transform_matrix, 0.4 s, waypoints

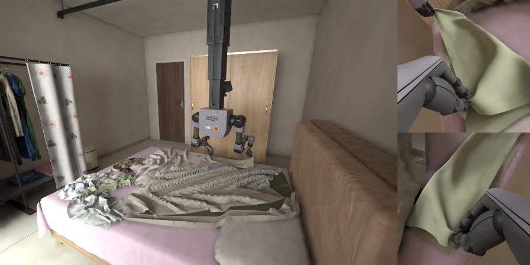R 478 -267 595, 7 -52 -85, -10 84 -53, 0, tips 15 36 123, 21 49 125, 5 48 126, -11 47 122, -28 48 109. L 433 255 525, 0 0 -100, -12 99 0, 0, tips 9 -41 125, 21 -48 125, 5 -55 128, -11 -47 122, -28 -48 109. Base. Camera -1448 -639 1380, 84 48 -25, 50 -87 1
right matrix: -0.993 -0.099 0.069 0.478 -0.121 0.843 -0.524 -0.267 -0.006 -0.529 -0.849 0.595; gripper: 0.000; thumb: 0.015 0.036 0.123; index: 0.021 0.049 0.125; middle: 0.005 0.048 0.126; ring: -0.011 0.047 0.122; little: -0.028 0.048 0.109
left matrix: -0.993 -0.119 -0.003 0.433 -0.119 0.993 0.001 0.255 0.003 0.002 -1.000 0.525; gripper: 0.000; thumb: 0.009 -0.041 0.125; index: 0.021 -0.048 0.125; middle: 0.005 -0.055 0.128; ring: -0.011 -0.047 0.122; little: -0.028 -0.048 0.109
base: 0.000 0.000 0.000

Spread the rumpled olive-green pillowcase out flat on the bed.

right matrix: -0.993 -0.101 0.068 0.480 -0.122 0.848 -0.516 -0.267 -0.006 -0.521 -0.854 0.591; thumb: 0.019 0.066 0.109; index: 0.019 0.030 0.116; middle: 0.005 0.038 0.120; little: -0.029 0.049 0.109
left matrix: -0.993 -0.118 -0.003 0.435 -0.118 0.993 0.002 0.256 0.003 0.002 -1.000 0.525; gripper: 0.001; thumb: 0.020 -0.078 0.106; index: 0.019 -0.029 0.116; middle: 0.005 -0.040 0.120; ring: -0.010 -0.047 0.122
